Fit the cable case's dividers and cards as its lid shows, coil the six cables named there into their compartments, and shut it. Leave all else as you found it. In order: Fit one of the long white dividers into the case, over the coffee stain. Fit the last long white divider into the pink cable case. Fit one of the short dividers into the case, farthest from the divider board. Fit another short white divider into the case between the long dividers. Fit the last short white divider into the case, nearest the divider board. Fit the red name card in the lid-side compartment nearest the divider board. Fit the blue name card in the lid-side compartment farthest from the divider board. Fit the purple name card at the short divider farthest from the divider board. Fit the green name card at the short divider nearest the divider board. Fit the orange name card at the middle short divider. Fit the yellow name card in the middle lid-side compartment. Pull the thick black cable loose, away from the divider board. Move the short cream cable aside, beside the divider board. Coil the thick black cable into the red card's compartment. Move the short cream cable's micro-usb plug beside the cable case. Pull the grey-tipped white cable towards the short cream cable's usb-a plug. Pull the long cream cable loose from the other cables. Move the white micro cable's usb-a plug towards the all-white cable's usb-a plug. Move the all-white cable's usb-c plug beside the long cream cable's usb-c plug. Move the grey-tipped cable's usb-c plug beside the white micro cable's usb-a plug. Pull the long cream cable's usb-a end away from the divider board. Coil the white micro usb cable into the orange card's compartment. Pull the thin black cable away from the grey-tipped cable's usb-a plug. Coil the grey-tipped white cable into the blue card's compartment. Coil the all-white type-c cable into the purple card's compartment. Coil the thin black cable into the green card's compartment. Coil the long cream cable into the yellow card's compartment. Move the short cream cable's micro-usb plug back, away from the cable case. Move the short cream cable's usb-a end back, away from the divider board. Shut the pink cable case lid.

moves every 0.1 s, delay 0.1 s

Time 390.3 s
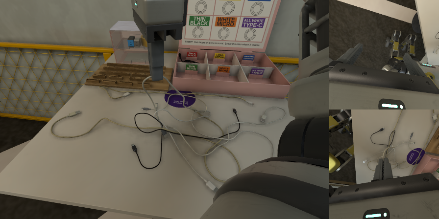C542 R495537311500600500475500597001e564497327 L404488211500600500577500564110e434468155 E460542

R497520475499517499500
R497523477499516497500
R497524479498515497500
R497522481498513497500
R498518485498510498500
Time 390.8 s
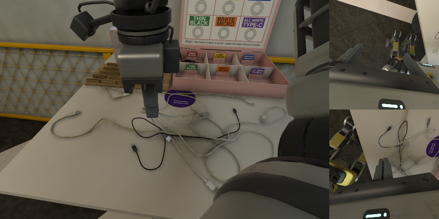C542 R493548299504600498505502600001e559494327 L404488211500600500577500564110e434468156 E460542

R499510491499505499500
hold
hold
R500500500500500500500
hold
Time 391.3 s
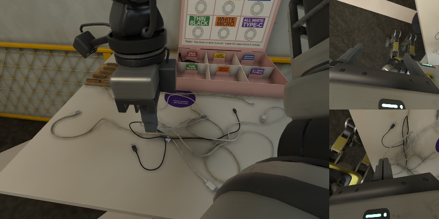C542 R493552296505600497511503599001e556493328 L404488211500600500577500564110e434468156 E460542

hold
hold
hold
hold
hold
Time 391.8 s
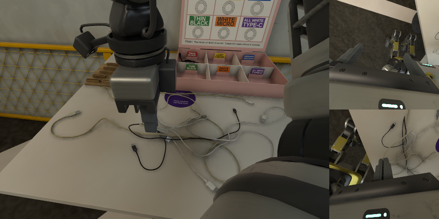C542 R493552296505600497512503599001e556493328 L404488211500600500577500564110e434468156 E460542

hold
R502493511500500501500
R504486521501500502500
R505482527502500503500
R506482527502500502500
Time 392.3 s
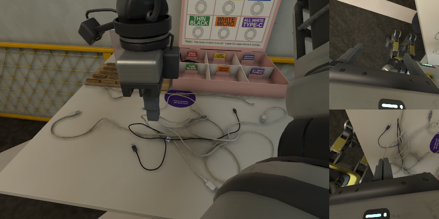C542 R494548301503600497511502599001e559495328 L404488211500600500577500564110e434468156 E460542

R506481527502500502500
R506480527
R507479526501500501500
R507478524
R505475520
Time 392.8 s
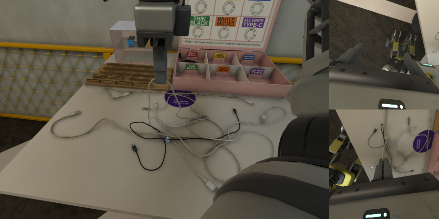C542 R498537316500600499511500599001e567498327 L404488211500600500577500564110e434468156 E460542

R501472514
R494472503
R487474493
R481477486
R479481483e479478494
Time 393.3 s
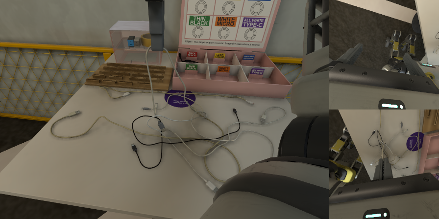C542 R495523318500600500511500599001e564494326 L404488211500600500577500564110e434468156 E460542

R480484484
R484487487
R491493492
R497497497
hold
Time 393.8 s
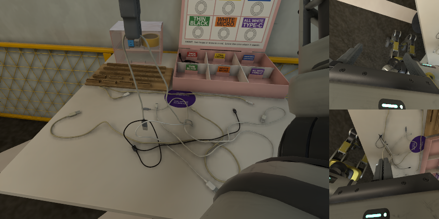C542 R487517312501600500511500599001e554485323 L404488211500600500577500564110e434468156 E460542

hold
hold
hold
hold
R499502512500505500500
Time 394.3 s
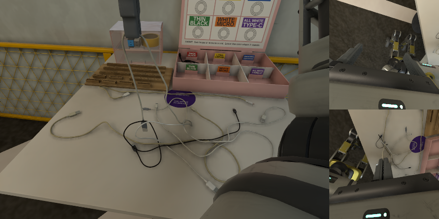C542 R487517312500600500511500599001e554485323 L404488211500600500577500564110e434468155 E460542

R498503524500509500500
R498504531500512500500
R498504533500513500500
R497503534501513500500
R496502535501512500500
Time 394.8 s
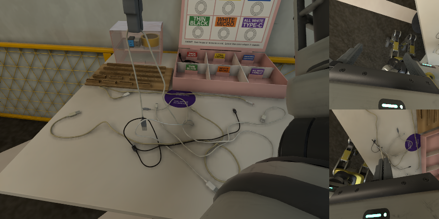C542 R486519325500600499530500596001e554488325 L404488211500600500577500564110e434468155 E460542

R494502535500511500500
R494502534500510500500e491500501
R495502528501508500500
R496500521501506501500
R498500512
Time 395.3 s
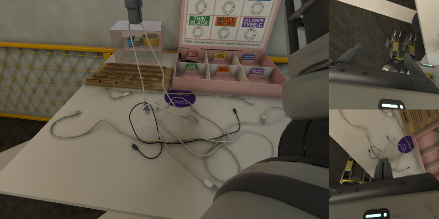C542 R484519342500600500546500589001e550488326 L404488211500600500577500564110e434468156 E460542

R499500504500501500500
hold
hold
hold
hold
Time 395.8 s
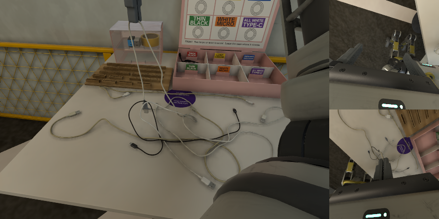C542 R483519344500600500548500588001e549489326 L404488211500600500577500564110e434468156 E460542

hold
hold
R493511500500489500500
R485524500500476500500
R478533502500468500500
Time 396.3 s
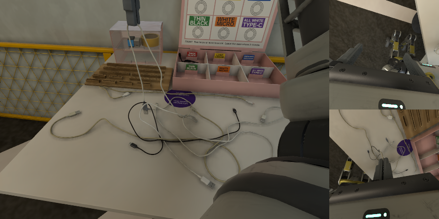C542 R481522344500600500538500592001e548489327 L404488211500600500577500564110e434468156 E460542

R476534504500464500500
R475535506500462500500e481513508
R475535508500463501500
R475535508500463501500
R476536508500464500500
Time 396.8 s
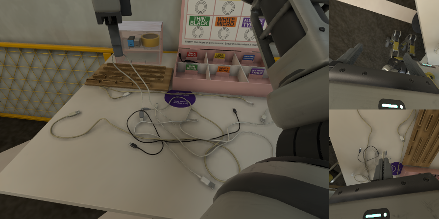C542 R468541347500600500473500596001e539497332 L404488211500600500577500564110e434468156 E460542

R477537507501464500500
R478537506501465500500
R480538506500468501500
R481539505500470501500
R483540504500474500500
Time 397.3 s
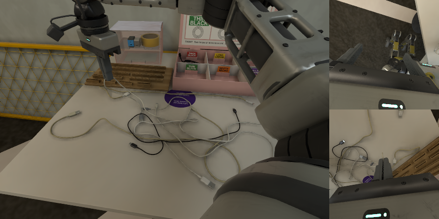C542 R457561350500600500422500563001e528507335 L404488211500600500577500564110e434468156 E460542

R484540503500477500500e484516500
R486541503500481500500
R488540503500484500500
R490534502500488500500
R492526501501491501517
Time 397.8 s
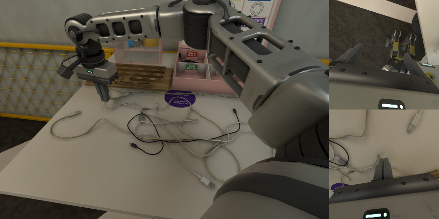C542 R449582352501600500405501530001e519518335 L404488211500600500577500564110e434468155 E460542

R496514500501495501500
hold
hold
R500498500
R500490500
R500481500
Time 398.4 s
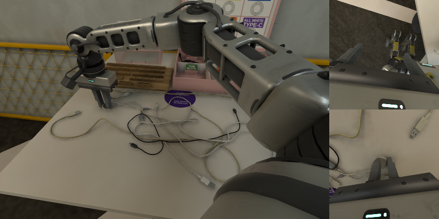C542 R448587352500600501403500524018e517521335 L404488211500600500577500564110e434468156 E460542

R500473500
R500470500
R500474500
R500483500
R500492500
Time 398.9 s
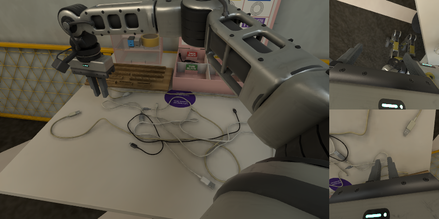C542 R448575352500600501403500524018e518516334 L404488211500600500577500564110e434468156 E460542

R500497500
hold
hold
R512499491499512500495
R526497481499525500500
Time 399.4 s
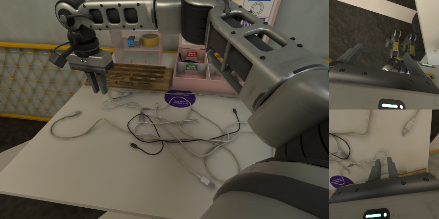C542 R448572352500600500403500524018e518515334 L404488211500600500577500564110e434468156 E460542

R539495473500537500500
R546494467500544500500e549487504
R550494464500548500500e551486500
R551494463499549500500e550490497
R551494463499549499500e548493494
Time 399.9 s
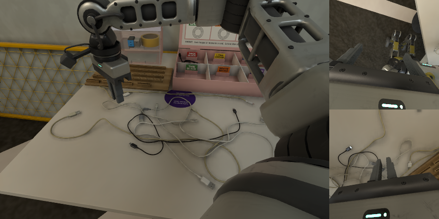C542 R467570338499600501438499579013e540509336 L404488211500600500577500564110e434468155 E460542

R549497465499547499500
R540509471499538499500
R528522480499527499500
R515527490500515500500
R505525497
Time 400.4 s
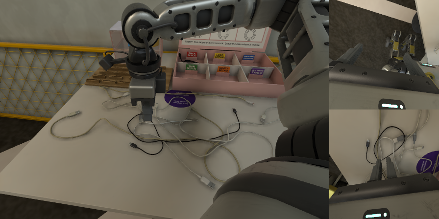C542 R489573322500600500507500600013e560510334 L404488211500600500577500564110e434468156 E460542

R501516499
R500506500499500499500
hold
hold
R496506500
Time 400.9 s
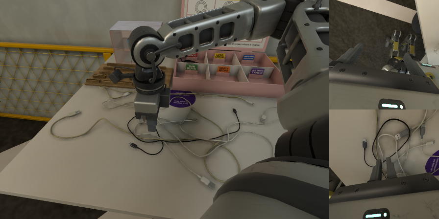C542 R491580321500600500512500599013e561513334 L404488211500600500577500564110e434468156 E460542

R492513501
R492516501501499500500
R494514501
R496512500500500501500e496502502
R499511500e499502501
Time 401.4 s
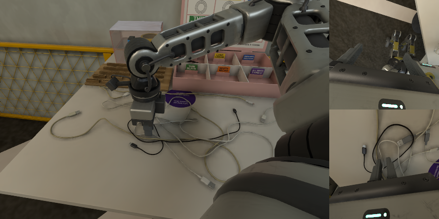C542 R488585321500600501511499599013e556514336 L404488211500600500577500564110e434468156 E460542

Re499500500
R500503500500500500487
hold
hold
hold
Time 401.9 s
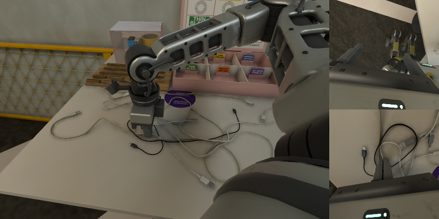C542 R487588321499600500511500599001e556515336 L404488211500600500577500564110e434468156 E460542

R501501502
R500492505501504500500
R498483511501511500500
R493483523500525500500
R489489535500537500500
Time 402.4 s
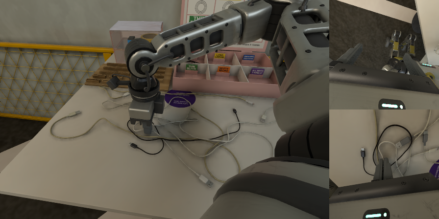C542 R487584323499600500518500598001e557513335 L404488211500600500577500564110e434468155 E460542

R486495541500540499500
R485499542500538500500e484496502
R485504541500535500500
R485508539500533500500
R487512531500526500500
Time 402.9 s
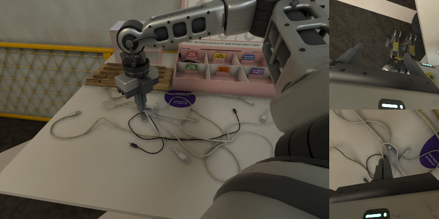C542 R480582343500600500576500565001e550512336 L404488211500600500577500564110e434468156 E460542

R490512522501519500517
R495508511501510500500
R498503504
hold
R500498500
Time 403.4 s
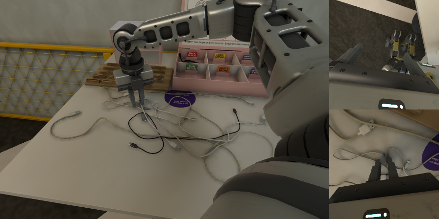C542 R476586353500600500592500540018e544514337 L404488211500600500577500564110e434468156 E460542

R500491499
R500481499
R500473500
R500470500
R500475500
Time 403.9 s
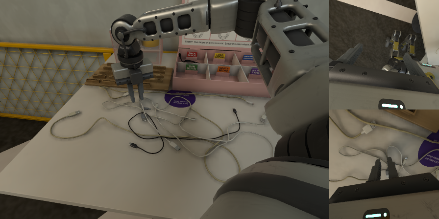C542 R476579353500600500592500540018e545512337 L404488211500600500577500564110e434468156 E460542

R500482500
R500491500
hold
hold
R505499489500490500506
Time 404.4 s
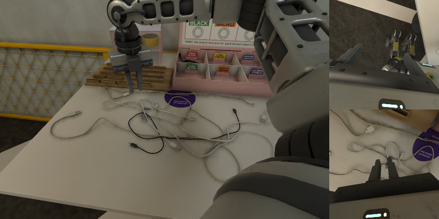C542 R476571353500600500592500540018e546509336 L404488211500600500577500564110e434468156 E460542

R511498477500478500500
R517496467500468500500e522496496
R519495462500462500500
R520495458500459500500
R521496458500458500500
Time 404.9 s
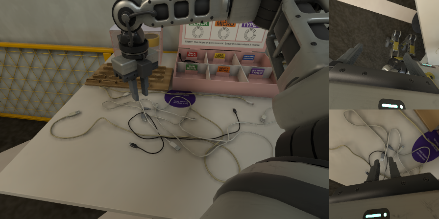C542 R482570341500600501567500575024e554508335 L404488211500600500577500564110e434468156 E460542

R521497458499459499500
R519500460499461499500
R514513471500471500500e509504498
R509525483500483500500
R503527493499493500500
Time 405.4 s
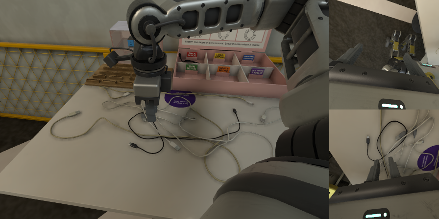C542 R492571320500600501503499600024e563510333 L404488211500600500577500564110e434468156 E460542

R501522498
R500513500
hold
hold
hold
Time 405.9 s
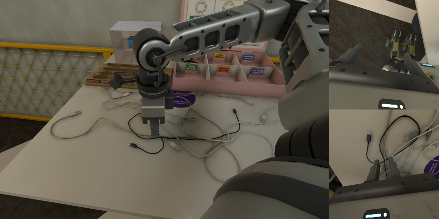C542 R493580318500600500497500600024e563514334 L404488211500600500577500564110e434468155 E460542

R495506500500502500500
R490512500500505499500
R490515500500505499500
R492514500500504500500
R495512500
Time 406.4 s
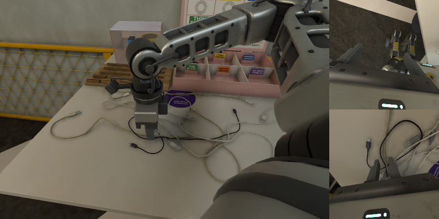C542 R489585318501600500503500600024e558514335 L404488211500600500577500564110e434468155 E460542

R498510500500501500500
R500506500
R500502500500500500476
hold
hold
